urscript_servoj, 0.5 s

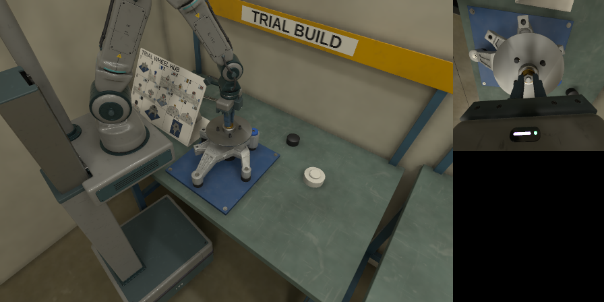R joints 26 21 -1 131 1 28 42, 390 -167 204, 0 0 -100, 94 35 0, 18. Torso joints 605. Base. Camera -145 -734 882, 46 50 -73, 74 -67 1
servoj([0.4524, 0.3635, -0.0201, 2.2830, 0.0193, 0.4950, 0.7299])
rq_move(213)
set_torso([0.605])
set_base([0.000, 0.000, 0.0000])

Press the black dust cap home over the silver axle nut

servoj([0.4504, 0.3638, -0.0224, 2.2828, 0.0209, 0.4951, 0.7371])
rq_move(183)
set_base([0.000, 0.000, 0.0003])
